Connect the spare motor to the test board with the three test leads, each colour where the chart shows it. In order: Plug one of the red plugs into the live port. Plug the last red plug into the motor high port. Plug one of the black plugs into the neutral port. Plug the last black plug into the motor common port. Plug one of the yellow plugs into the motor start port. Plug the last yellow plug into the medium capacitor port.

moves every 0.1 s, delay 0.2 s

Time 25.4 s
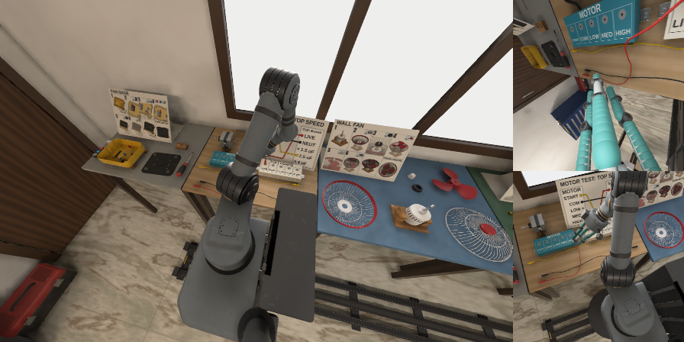C554 R475668386432573508571563532033e513560362 E423554

R462504489495507505500
R463505489495507505500
R464507490494507506500
R466510492494506506500
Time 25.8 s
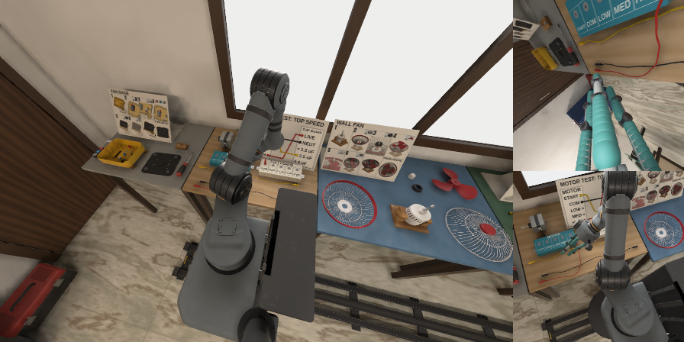C554 R458670381427568510568570519033e507562365 E423554

R468513493495506505500
R468517493495507505500e488524510
R467520493495507505500
R467521493495507505500
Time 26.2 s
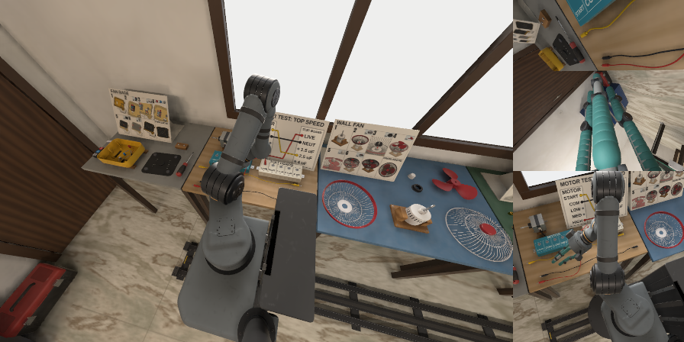C554 R445675378423563512564576508033e503568369 E423554

R468523494495507505500e486535511
R470526494495507505500
R473523495496506504500
R480516496497505503500
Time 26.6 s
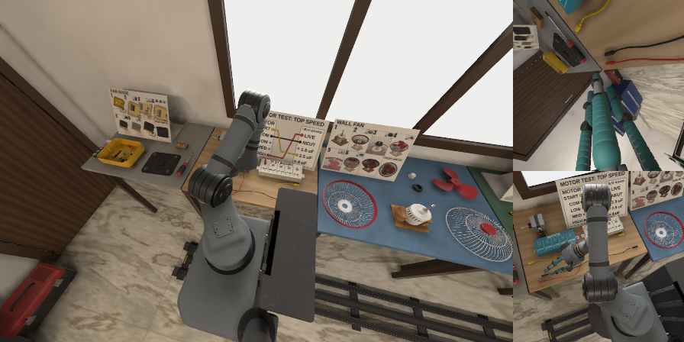C554 R431685375420558515558582495033e497583375 E423554

R489509498498503502500
R496504499
hold
hold
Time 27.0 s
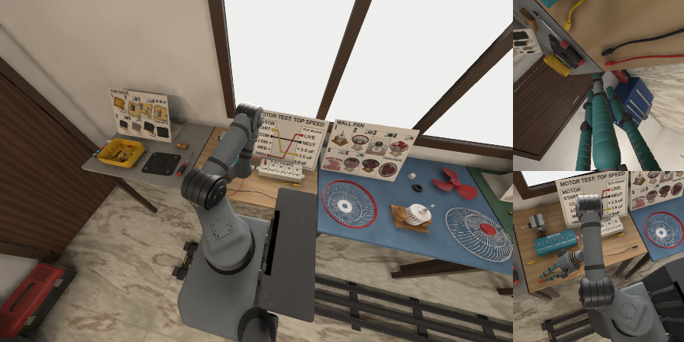C554 R423691374418555518553584488033e492595377 E423554

R498505500
R495510501
R493514503500501500500
R491517504
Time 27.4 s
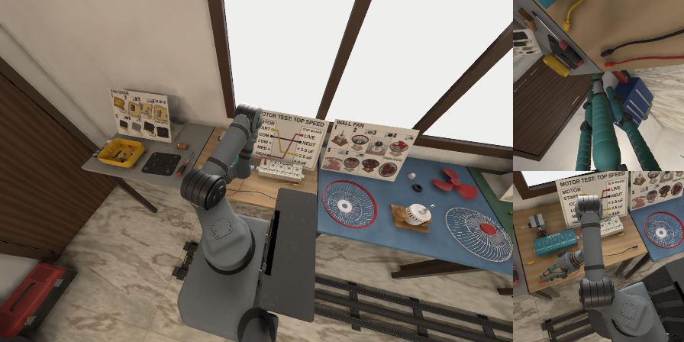C554 R422693374418555518553584488033e491597378 E423554

R489521503
R488522502500501499500
R491517502
R494512501
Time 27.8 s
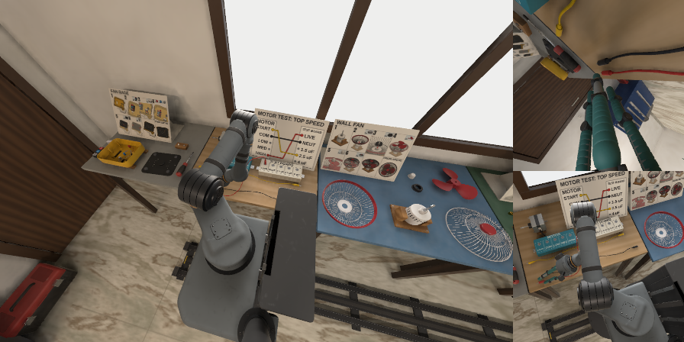C554 R418702375418555519553584488033e485606379 E423554

hold
hold
R500500500
hold
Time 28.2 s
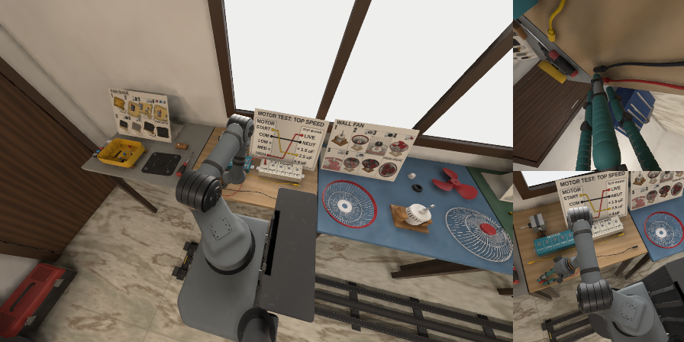C554 R416705376419555519554584487033e483609380 E423554

hold
R500502499500500500490
R499505499
R499506499500501500500
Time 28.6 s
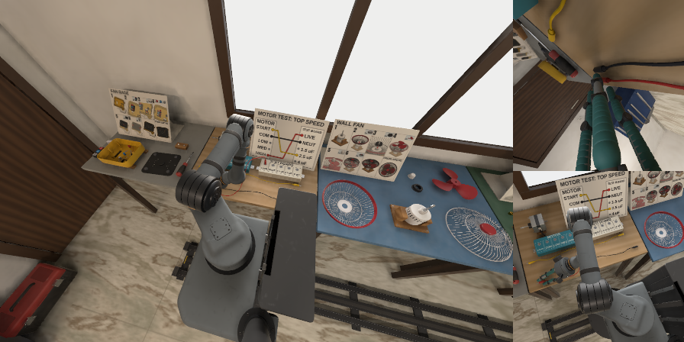C554 R416705375419555519554583487032e483609380 E423554

R500506500
R500506500
R500505499
R500503499
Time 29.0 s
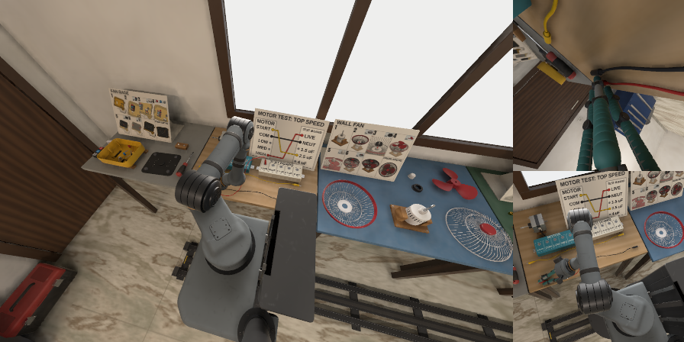C554 R416708375419555520553584487023e483612379 E423554

R500504500500500500500
R500504500500500500477
hold
hold
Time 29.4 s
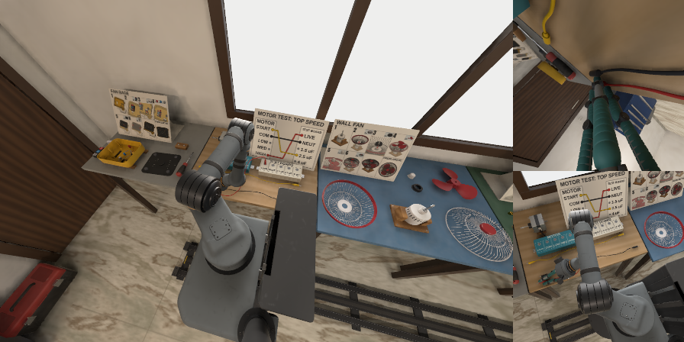C554 R416708375418554520552584488022e484613380 E423554

hold
hold
hold
hold
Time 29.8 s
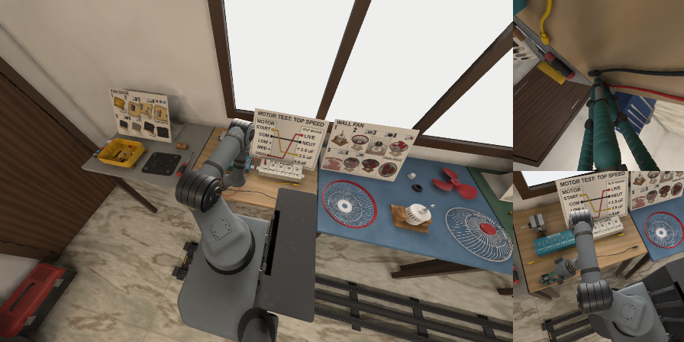C554 R416708375418554520552584487015e484614379 E423554

hold
hold
hold
hold
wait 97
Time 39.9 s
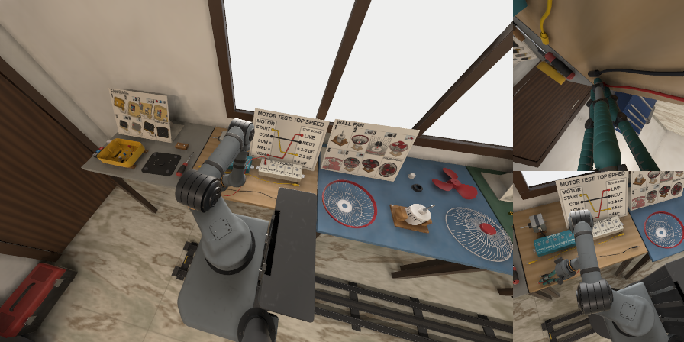C554 R416708375418554520553584487014e484614379 E423554

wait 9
R500501501
R501497502499500498500
R501491502499500496500
R502484501499500493500
R504480501498500491500
R505480503497500489500
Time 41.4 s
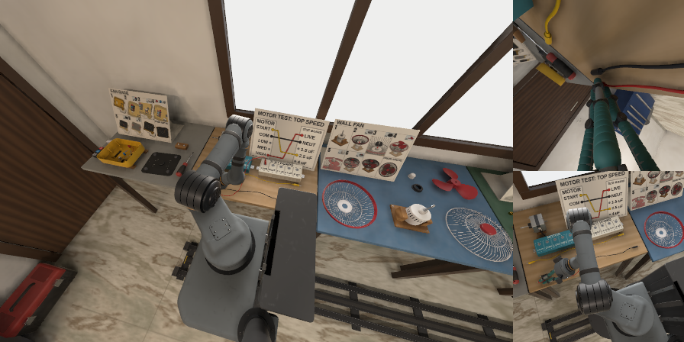C554 R417705375422559520558580486014e481605379 E423554

R506482506497499488500
R507483506497499488500
R510485507497500488500
R513487508497500488500
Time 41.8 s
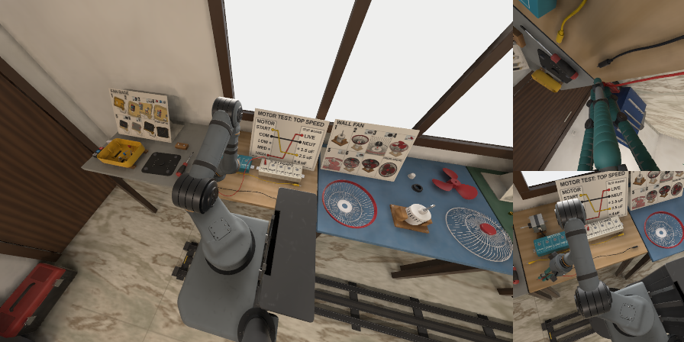C554 R419697377432571517569570484014e474590377 E423554

R515488509497499487500
R517489512497500487500
R517491513497500488500
R515494511498500490500
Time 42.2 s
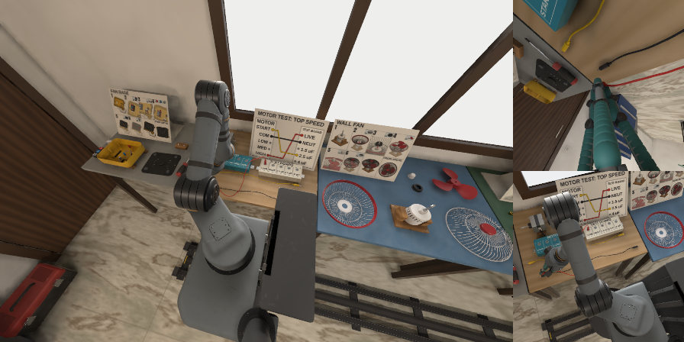C554 R425691381446583513581555481014e466573372 E423554

R513497509499500492500
R507499506
R502500502
hold
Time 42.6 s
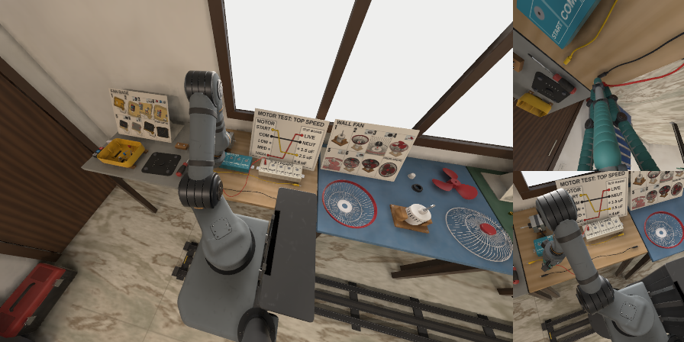C554 R431689385458590511588543480014e462564369 E423554

hold
hold
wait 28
R504497502499500497500
R509494505498500493500
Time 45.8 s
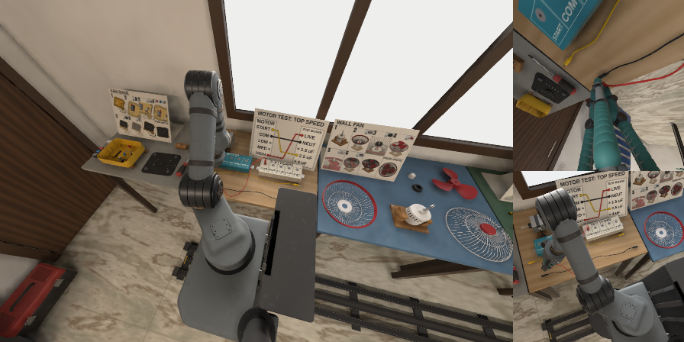C554 R431689385458590511588543480014e462564369 E423554

R514491509497499490500
R517490511497499489500
R517491510497500489500
R514493509498501490500
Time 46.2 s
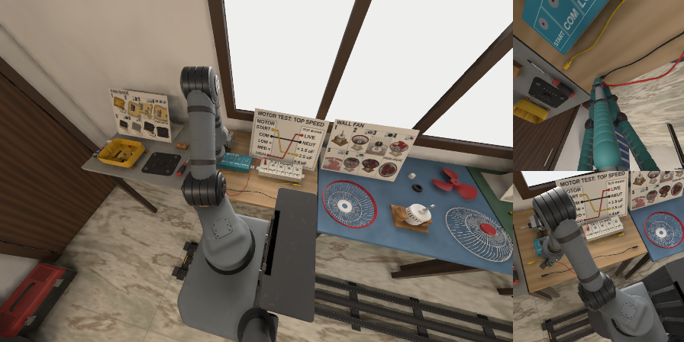C554 R435687387467594508592534479014e460560367 E423554

R511495509498501491500
R511495510498500491500
R514496511497500490500
R518497512497500488500
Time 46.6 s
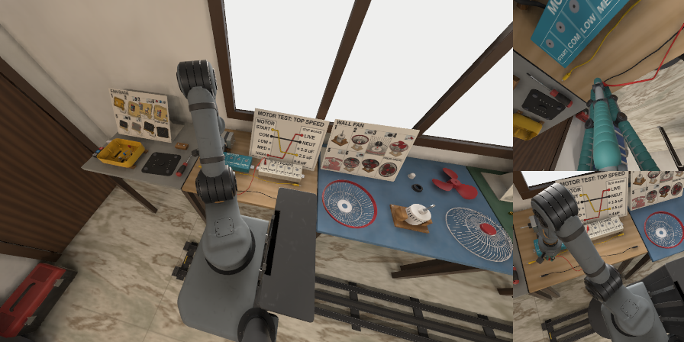C554 R441683392482598505596518479014e459557365 E423554

R521497512497500486500
R522497512497500485500
R523497512497500485500
R523497512497500485500
